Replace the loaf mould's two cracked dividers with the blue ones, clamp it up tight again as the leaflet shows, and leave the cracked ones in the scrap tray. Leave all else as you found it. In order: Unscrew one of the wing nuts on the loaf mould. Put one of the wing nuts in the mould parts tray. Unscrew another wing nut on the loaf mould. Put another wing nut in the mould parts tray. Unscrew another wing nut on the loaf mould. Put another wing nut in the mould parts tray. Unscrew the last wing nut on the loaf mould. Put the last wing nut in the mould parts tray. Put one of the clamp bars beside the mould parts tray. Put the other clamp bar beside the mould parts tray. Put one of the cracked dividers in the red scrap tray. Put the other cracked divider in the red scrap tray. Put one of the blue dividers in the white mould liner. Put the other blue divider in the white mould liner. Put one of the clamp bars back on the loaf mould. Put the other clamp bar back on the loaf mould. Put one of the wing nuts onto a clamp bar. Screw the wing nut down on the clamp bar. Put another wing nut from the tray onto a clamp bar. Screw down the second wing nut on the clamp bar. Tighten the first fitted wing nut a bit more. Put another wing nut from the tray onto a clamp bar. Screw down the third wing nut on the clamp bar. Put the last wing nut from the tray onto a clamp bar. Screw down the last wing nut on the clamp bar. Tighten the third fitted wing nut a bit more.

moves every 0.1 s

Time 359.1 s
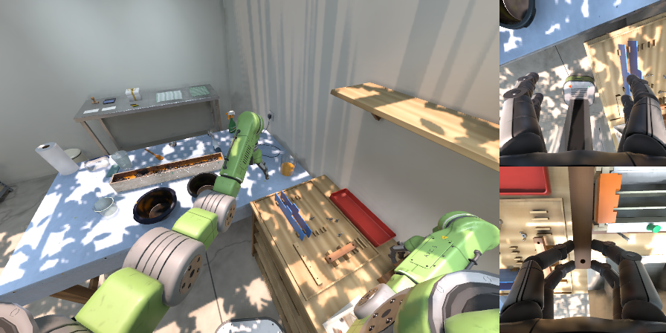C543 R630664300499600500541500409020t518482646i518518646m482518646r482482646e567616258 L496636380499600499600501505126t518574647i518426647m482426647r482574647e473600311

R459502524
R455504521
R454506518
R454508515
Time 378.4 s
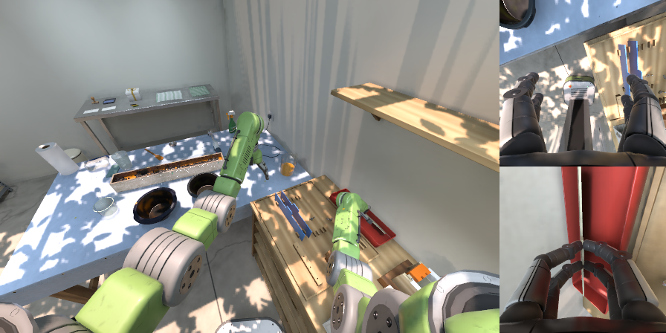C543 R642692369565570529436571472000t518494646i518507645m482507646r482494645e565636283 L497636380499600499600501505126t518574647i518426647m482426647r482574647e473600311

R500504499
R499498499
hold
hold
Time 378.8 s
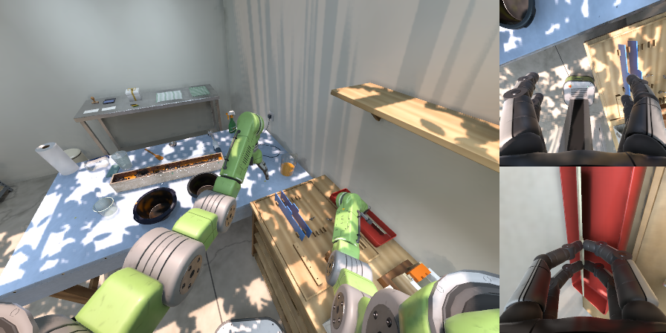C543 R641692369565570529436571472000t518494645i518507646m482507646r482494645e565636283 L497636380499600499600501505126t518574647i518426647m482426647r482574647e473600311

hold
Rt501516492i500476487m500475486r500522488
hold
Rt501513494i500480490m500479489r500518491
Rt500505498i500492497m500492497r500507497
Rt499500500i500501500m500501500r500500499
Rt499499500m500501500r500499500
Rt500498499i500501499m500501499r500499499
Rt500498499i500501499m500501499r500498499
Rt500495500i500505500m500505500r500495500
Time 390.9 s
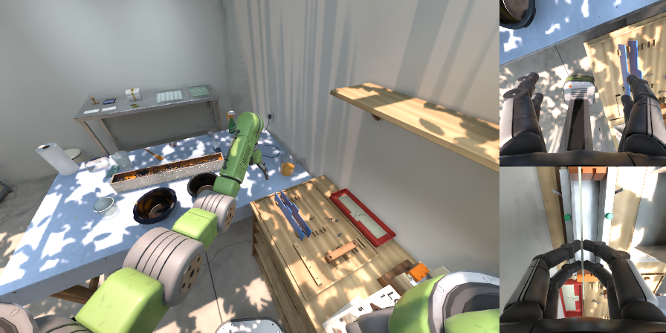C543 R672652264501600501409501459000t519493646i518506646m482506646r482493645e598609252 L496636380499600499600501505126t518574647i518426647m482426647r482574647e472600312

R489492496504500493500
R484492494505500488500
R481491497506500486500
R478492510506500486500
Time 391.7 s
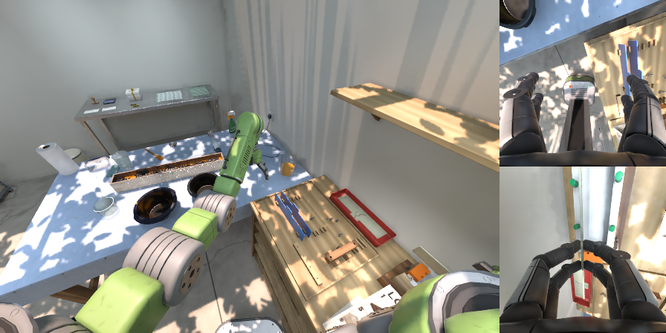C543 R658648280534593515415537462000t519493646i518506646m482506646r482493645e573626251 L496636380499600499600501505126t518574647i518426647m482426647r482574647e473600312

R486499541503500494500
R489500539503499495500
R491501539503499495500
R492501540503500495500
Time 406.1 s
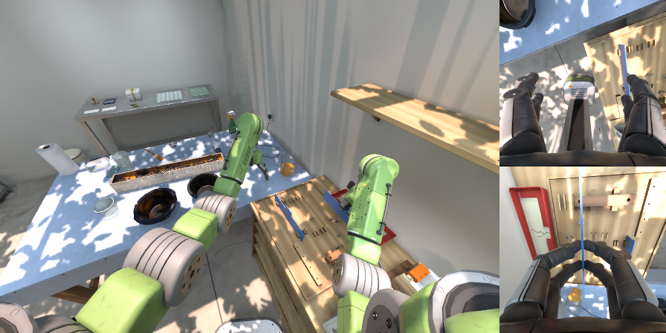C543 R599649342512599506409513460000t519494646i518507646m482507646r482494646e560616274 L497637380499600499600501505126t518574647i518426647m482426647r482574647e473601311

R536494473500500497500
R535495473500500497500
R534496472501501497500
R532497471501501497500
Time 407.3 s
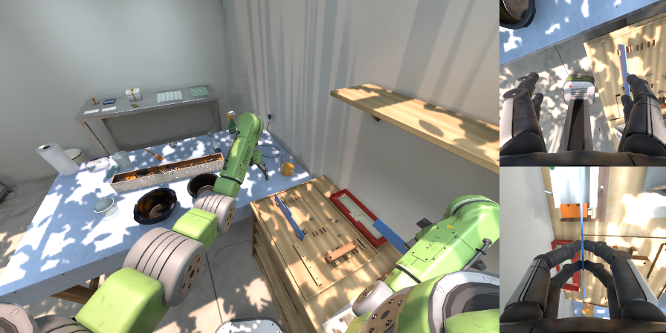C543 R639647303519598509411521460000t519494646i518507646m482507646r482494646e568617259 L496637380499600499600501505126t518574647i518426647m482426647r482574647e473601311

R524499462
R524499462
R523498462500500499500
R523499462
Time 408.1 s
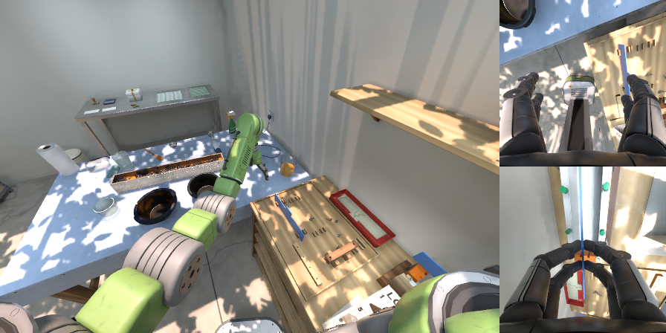C543 R661649272517598509410519460000t519494646i518507646m482507646r482494646e578616251 L496638380499600499600501505126t518574647i518426647m482426647r482574647e473601311

R526504466497500505500
R525507477496500508500
R523508488495500511500
R517507497494500511500
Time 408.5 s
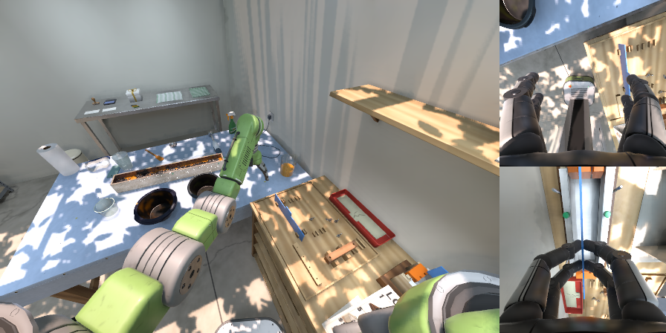C543 R671653264503600503409504459000t519494646i518507646m482507646r482494646e592608251 L496638380499600500600501505126t518574647i518426647m482426647r482574647e472601312

R510505502495500508500
R503502503497500504500
hold
hold
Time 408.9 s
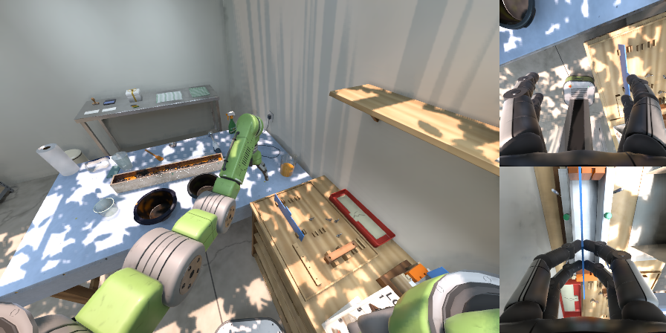C543 R672654264497600499409497459000t519494646i518507646m482507646r482494646e598604252 L496638380499600499600501505126t518574647i518426647m482426647r482574647e472601311

hold
hold
hold
R500500499
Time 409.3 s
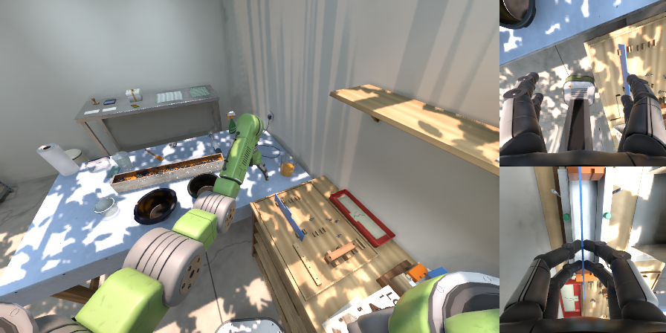C543 R672654264498600499409498459000t519494646i518507646m482507646r482494646e598604252 L496638380499600499600501505126t518574647i518426647m482426647r482574647e472601311

hold
hold
hold
hold
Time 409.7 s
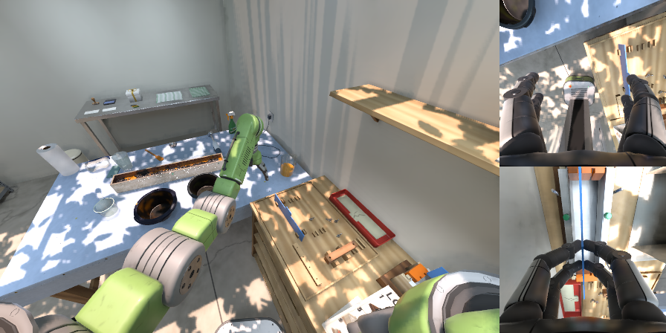C543 R672654264498600499409498459000t519494646i518507646m482507646r482494646e598604252 L496638380499600499600501505126t518574647i518426647m482426647r482574647e472601311

R499500499
R499501498
R499501498
R498501499
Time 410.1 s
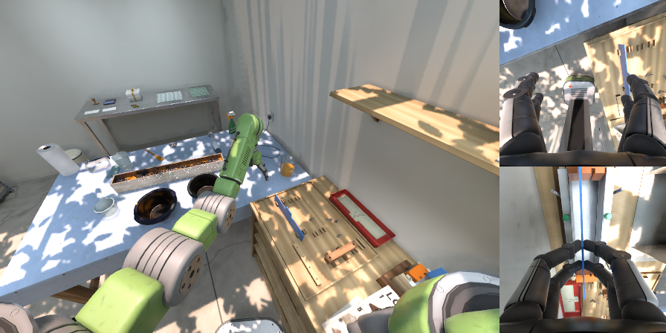C543 R672655264498600499409498459000t519494646i518507646m482507646r482494646e598605252 L496638380499600499600501505126t518574647i518426647m482426647r482574647e472601311

R498502499
R499502499
R499501498
R499501499
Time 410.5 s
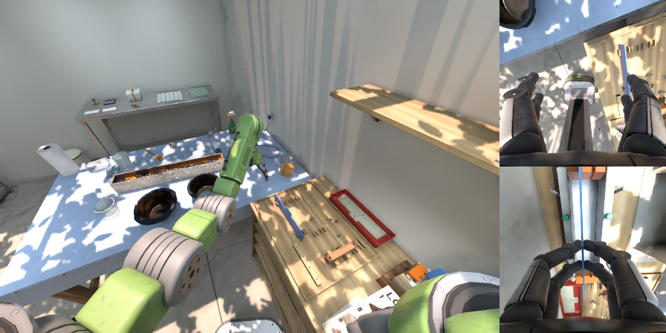C543 R672656264498600499409498459000t519494646i518507646m482507646r482494646e598605252 L496638380499600499600501505126t518574647i518426647m482426647r482574647e472601311

R499502499
R499502499
R499501498
R499502498
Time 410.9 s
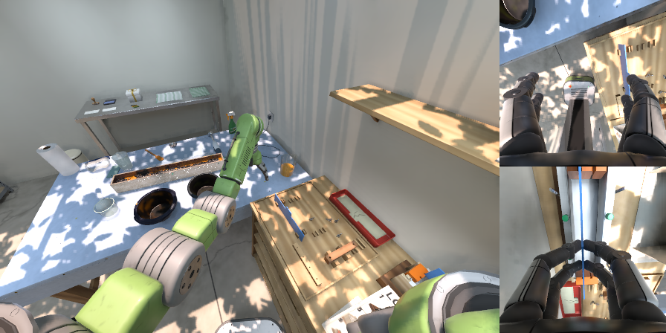C543 R672657264498600499409498459000t519494646i518507646m482507646r482494646e598606252 L496638380499600499600501505126t518574647i518426647m482426647r482574647e472601311

R498503499
R498503499
R498503499
R499503499
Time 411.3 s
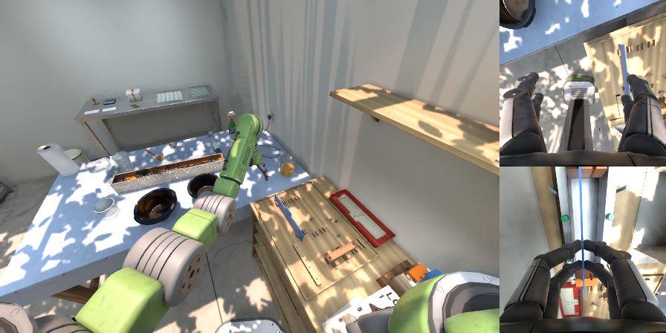C543 R672659264498600499409498459000t519494646i518507646m482507646r482494646e598607252 L496638380499600499600501505126t518574647i518426647m482426647r482574647e472601311

R499504499
R499504499
R499505498
R499505498
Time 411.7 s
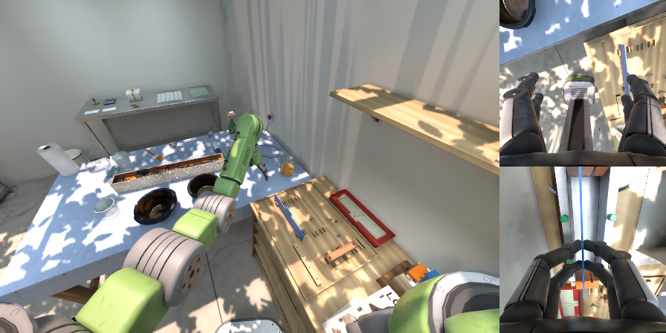C543 R672662264498600499409498459000t519494646i518507646m482507646r482494646e598608252 L496638380499600499600501505126t518574647i518426647m482426647r482574647e472601311

R499505499
R498504499
R498504499
R498505499t500515492
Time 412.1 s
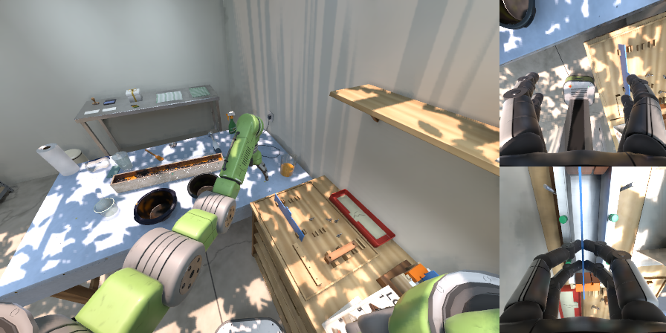C543 R672664264498600499409498459000t519494646i518507646m482507646r482494646e598610252 L496638380499600499600501505126t518574647i518426647m482426647r482574647e472601311

R499505499
R499505499
R499504499
R499504498
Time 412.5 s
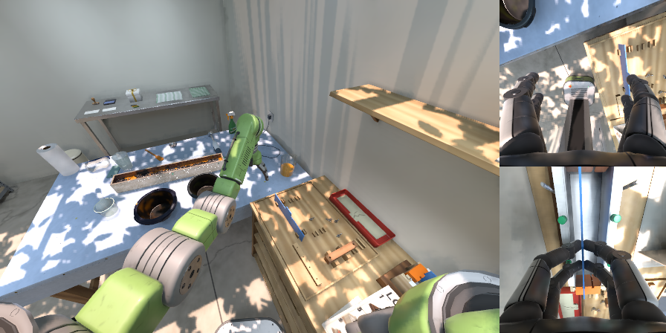C543 R672667264498600499409498459000t519494646i518507646m482507646r482494646e598611252 L496638380499600499600501505126t518574647i518426647m482426647r482574647e472601311

R499504498
R499505499
R498505499
R498505499
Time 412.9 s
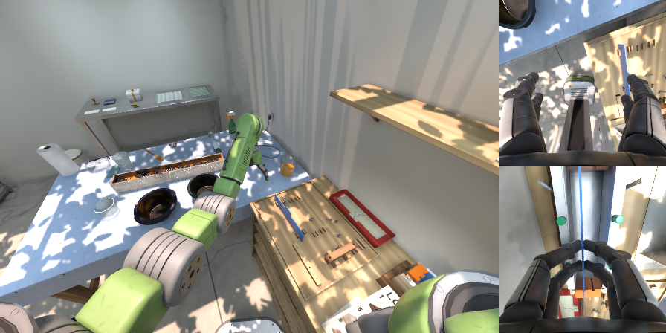C543 R672669264498600499409498459000t519494646i518507646m482507646r482494646e598612252 L496638380499600499600501505126t518574647i518426647m482426647r482574647e472601311

R498505499
R499505499
R499504499
R499504499
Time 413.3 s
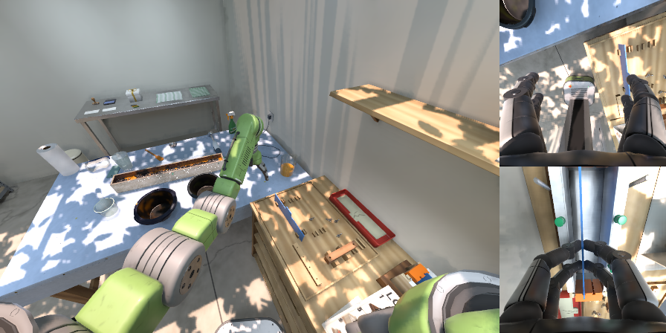C543 R672672264498600499409498459000t519494646i518507646m482507646r482494646e597613252 L496638380499600499600501505126t518574647i518426647m482426647r482574647e472601311

R499505498
R499505498
R499504498
R499504499
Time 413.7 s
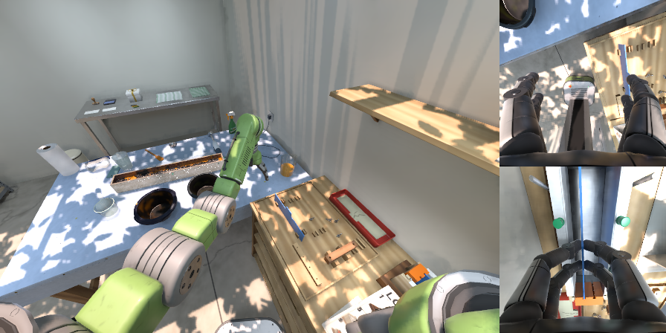C543 R672674264498600499409498459000t519494646i518507646m482507646r482494646e597615252 L496638380499600499600501505126t518574647i518426647m482426647r482574647e472601311

R499504499
R498503499
R498502499
R499502499
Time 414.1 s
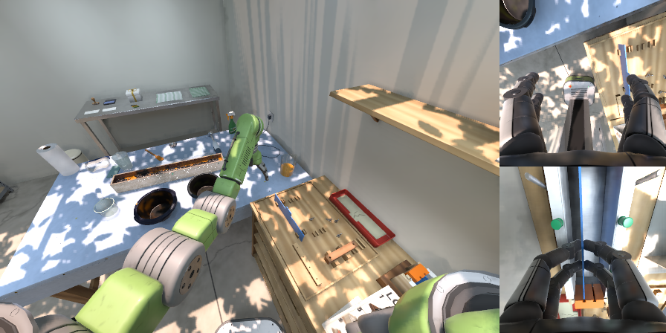C543 R672676264498600499409498459000t519494646i518507646m482507646r482494646e597615252 L496638380499600499600501505126t518574647i518426647m482426647r482574647e472601311

R499502499
R499502499
R499502499
R499502499
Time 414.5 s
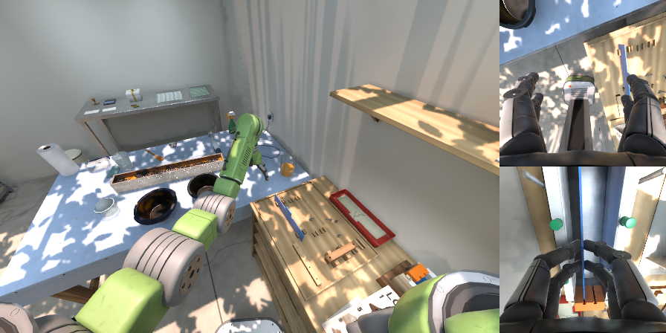C543 R672677264498600499409498459000t519494646i518507646m482507646r482494646e597616252 L496638380499600499600501505126t518574647i518426647m482426647r482574647e472601311

R499501499
hold
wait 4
R498498498
hold
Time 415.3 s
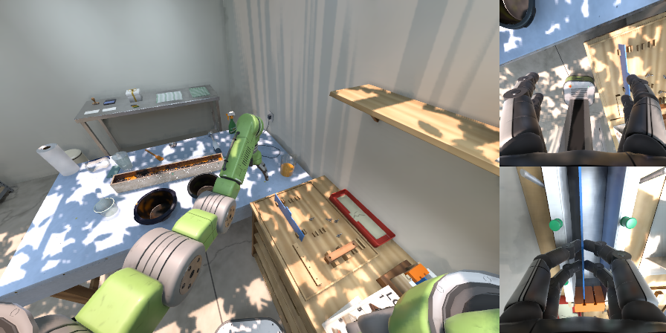C543 R672678264498600499409498459000t519494646i518507646m482507646r482494646e597616252 L496638380499600499600501505126t518574647i518426647m482426647r482574647e472601311

hold
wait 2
R498500499
hold
R499500499
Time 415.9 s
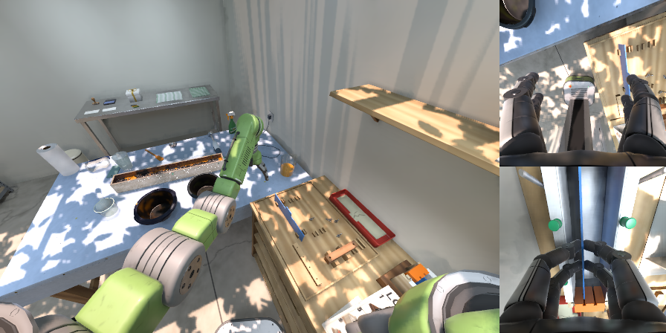C543 R672678264498600499409498459000t519494646i518507646m482507646r482494646e597616252 L496638380499600499600501505126t518574647i518426647m482426647r482574647e472601311

R499501499
hold
R499499499
hold
R499499499
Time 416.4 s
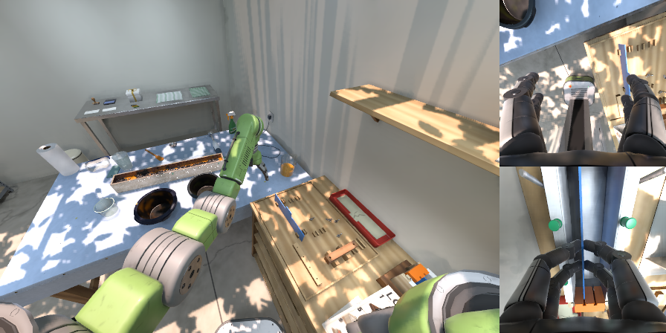C543 R673678264498600499409498459000t519494646i518507646m482507646r482494646e597616252 L496638380499600499600501505126t518574647i518426647m482426647r482574647e473601311

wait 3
Rt500511495i500482491m500481490r500519490
Rt500504498i500494497m500493497r500507497
Rt500499500i500501500m500501500r500499500
Rt500499500i500501500m500501500r500499500
Rt500498500i500501500m500501500r500499500
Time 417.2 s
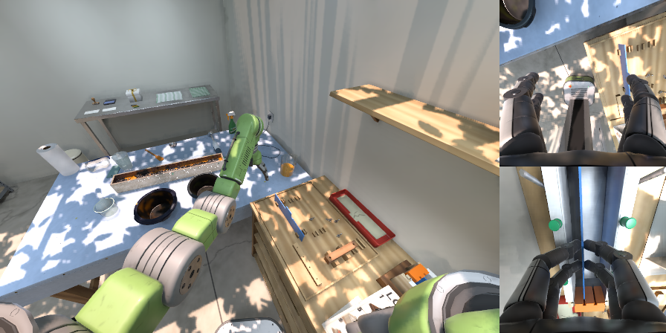C543 R672678264498600499409498459001t519491646i518509646m482509646r482492647e597616252 L496638380499600499600501505126t518574647i518426647m482426647r482574647e472601311

Rt500498500i500502500m500502500r500498500
Rt500494500i500505500m500505500r500493500
Ri500506500m500506500r500493500
Rr500495500
hold
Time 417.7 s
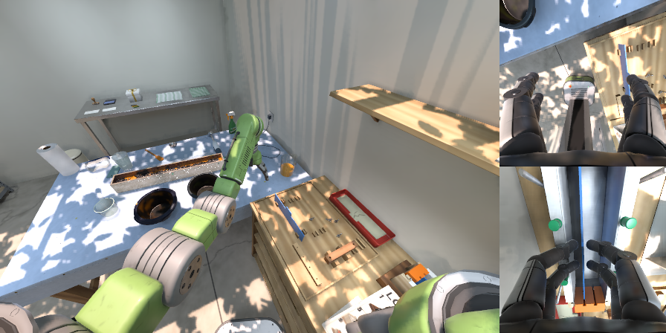C543 R672678264498600499409498459012t519486646i518514646m482514646r482486647e597616252 L496638380499600499600501505126t518574647i518426647m482426647r482574647e472601311

Rm500501500
R499496499
R499493499
R498489499
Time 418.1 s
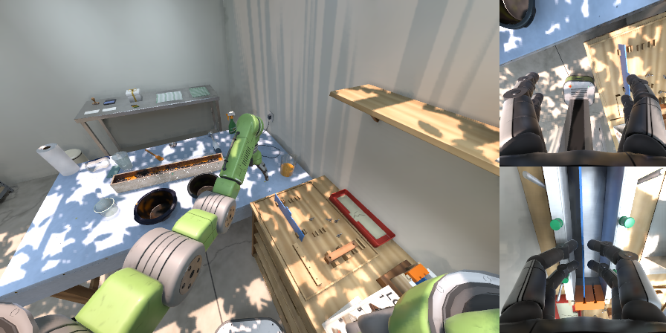C543 R672676264498600499409498459014t519486646i518515646m482515646r482485647e597616252 L496638380499600499600501505126t518574647i518426647m482426647r482574647e472601311

R498486500
R497481502501500499500
R495479506502500498500
R489480514501500498500
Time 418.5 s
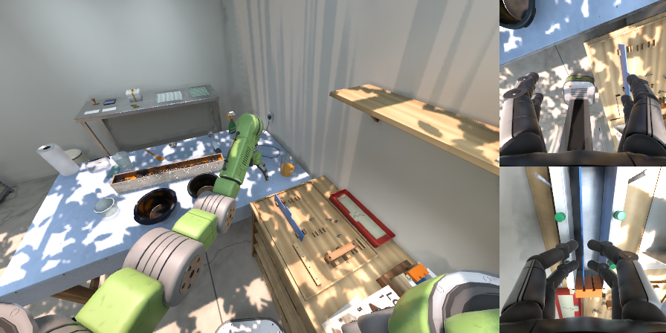C543 R671670265500600500409500459014t519486646i518515646m482515646r482485647e595614252 L496638380499600499600501505126t518574647i518426647m482426647r482574647e472601311

R484484523
R478488531500500500500
R474491537
R470493539
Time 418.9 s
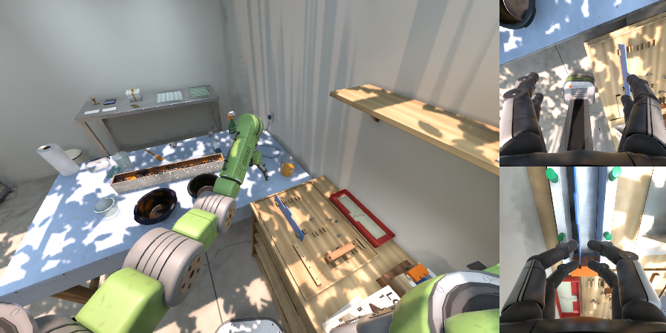C543 R662664280501600501409501459014t519486646i518515646m482515646r482485647e589615256 L496638380499600499600501505126t518574647i518426647m482426647r482574647e472601311

R468495538
R468497535
R468499533
R468499532
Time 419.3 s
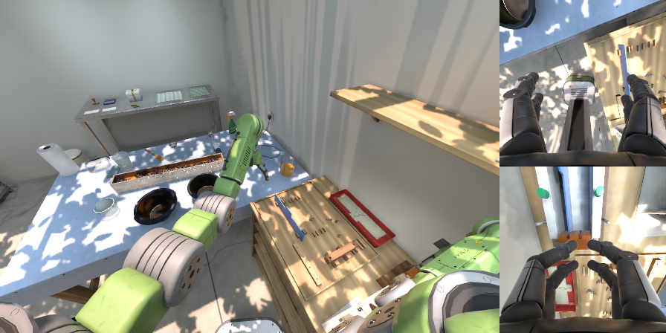C543 R649663295501600500409501459014t519486646i518515646m482515646r482485647e582617261 L496638380499600499600501505126t518574647i518426647m482426647r482574647e473601311

R467500531
R467499530
R465499529
R465499528
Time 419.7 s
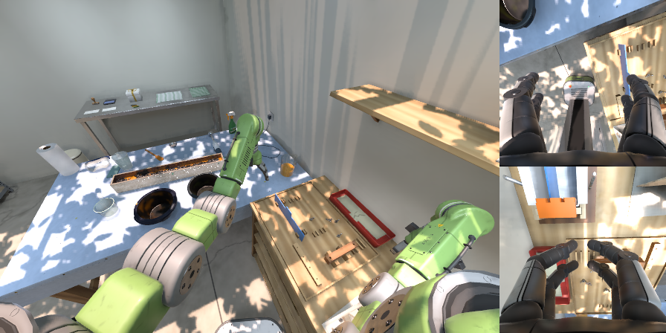C543 R635663308501600500409501459014t519486646i518515646m482515646r482485647e574619264 L496638380499600499600501505126t518574647i518426647m482426647r482574647e473601311

R464499528
R464499528
R464499527
R465499526
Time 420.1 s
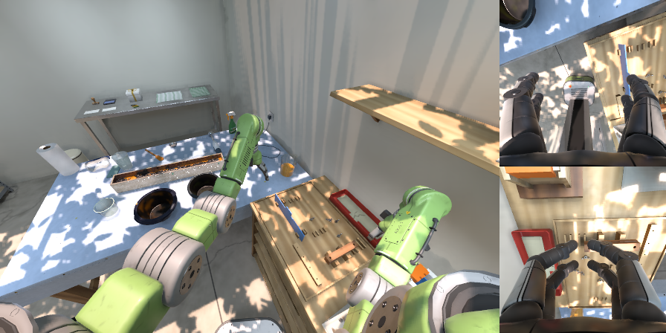C543 R622663319501600500409501459014t519486646i518515646m482515646r482485647e568620266 L497638380499600499600501505126t518574647i518426647m482426647r482574647e473601311

R465499526
R464500526
R463501526
R463501526
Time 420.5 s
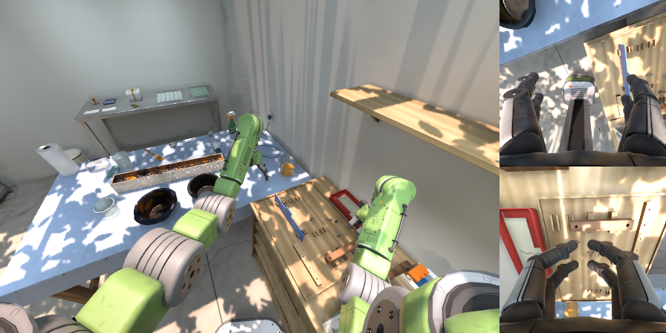C543 R606664332501600500409501459014t519486646i518515646m482515646r482485647e564621269 L497638380499600499600501505126t518574647i518426647m482426647r482574647e473601311

R463501527
R462502526
R461502525
R461504524
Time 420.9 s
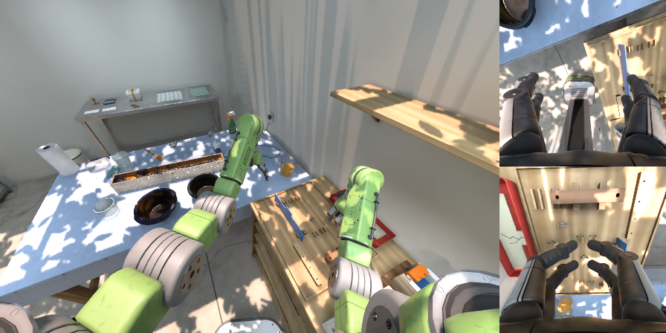C543 R590665343501600500409501459014t519486646i518515646m482515646r482485647e560623274 L497638380499600499600501505126t518574647i518426647m482426647r482574647e473601311

R462505523
R462506523
R462507522
R462507521
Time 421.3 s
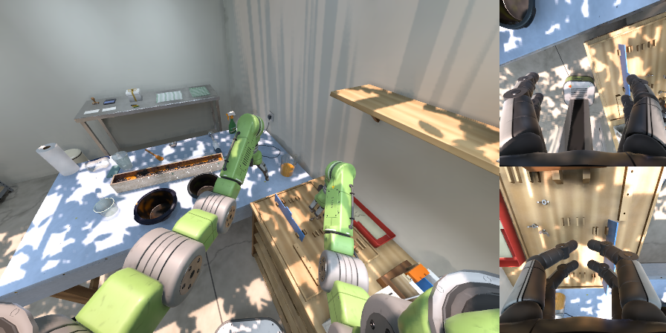C543 R574668353501600500409501459014t519486646i518515646m482515646r482485647e556625280 L497638380499600499600501505126t518574647i518426647m482426647r482574647e473601311

R462507520
R462508519
R462509517e488500513
R462512515
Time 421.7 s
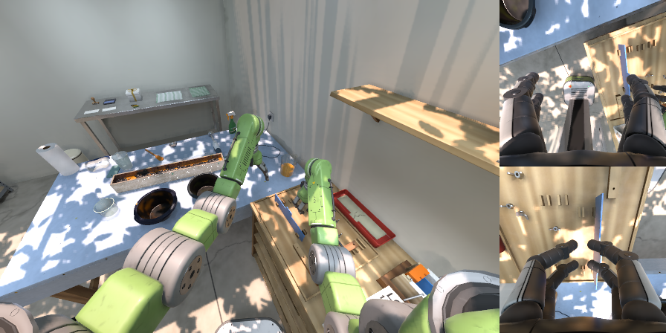C543 R559673361501600500409501459014t519486646i518515646m482515646r482485647e551626285 L497638380499600499600501505126t518574647i518426647m482426647r482574647e473601311

R463515514
R469514511
R477511507
R488506503
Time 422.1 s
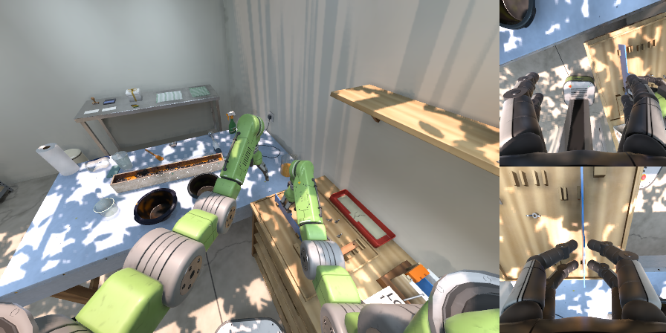C543 R547679366501600500409501459014t519486646i518515646m482515646r482485647e546627289 L497638380499600499600501505126t518574647i518426647m482426647r482574647e473601311

R496501500
hold
hold
hold
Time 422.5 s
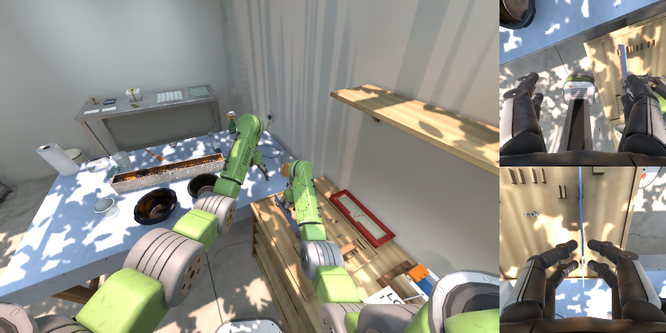C543 R547679366500600501409501459014t519486646i518515646m482515646r482485647e546627289 L497638380499600499600501505126t518574647i518426647m482426647r482574647e473601311

hold
R499500499501500499500
R499503499501500498500
R499505499501500497500
R499505499502500497500
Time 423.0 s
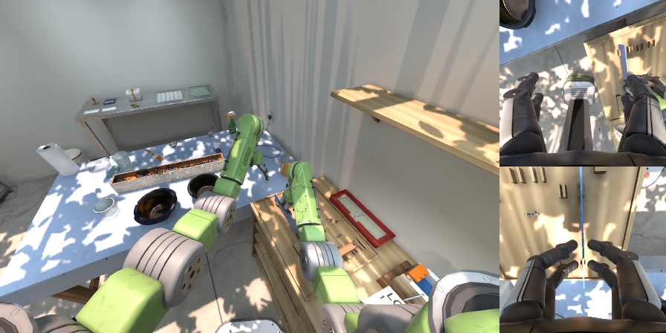C543 R547680366502600501409503459014t519486646i518515646m482515646r482485647e545628288 L497638380499600499600501505126t518574647i518426647m482426647r482574647e473601311

R499504499502500497500
R499505498
R499505498
R499505499
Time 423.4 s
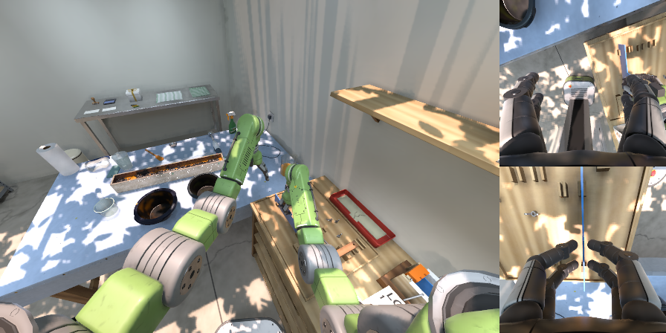C543 R547682366505600503409506459014t519486646i518515646m482515646r482485647e545629287 L497638380499600499600501505126t518574647i518426647m482426647r482574647e473601311

R499504499
R499505499
R499505499
R499504499
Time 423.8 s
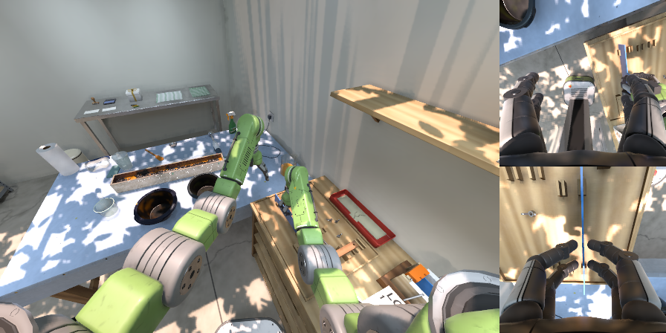C543 R547685366505600503409506459014t519486646i518515646m482515646r482485647e545630287 L497638380499600499600501505126t518574647i518426647m482426647r482574647e473601311

R499503499
hold
hold
hold
Rt500504500i500495500m500495500r500505500
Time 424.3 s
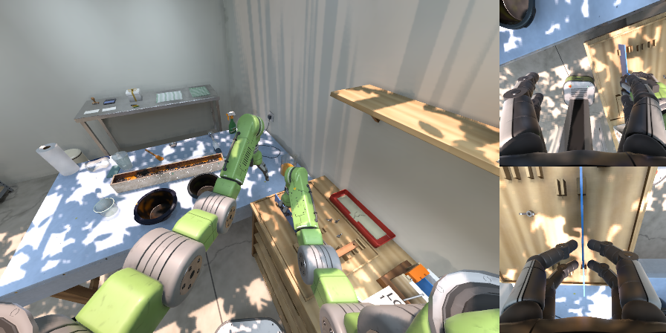C543 R547686366505600503409506459014t519486646i518515646m482515646r482485647e545630287 L497638380499600499600501505126t518574647i518426647m482426647r482574647e473601311

hold
Rt500504500r500505500
Rt500504500i500495500m500495500r500506500
Rt500504500i500495500m500495500r500505500
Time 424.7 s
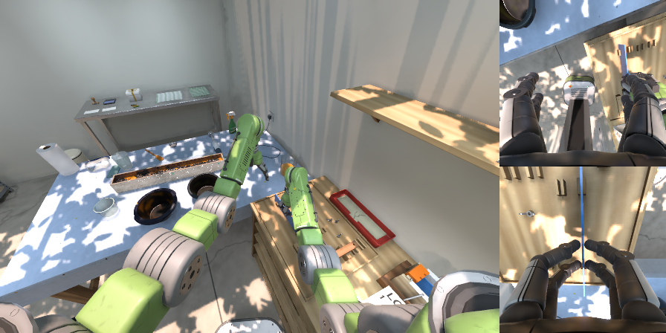C543 R547686366505600503409506459004t519490646i518510647m482510647r482490647e545630287 L497638380499600499600501505126t518574647i518426647m482426647r482574647e473601311

Rt500504500i500495500m500495500r500506500
Rt499500500i500499499m500499499r500502499
Rt500506497i500490495m500490495r500511494
Rt500512493i500480489m500480489r500520488
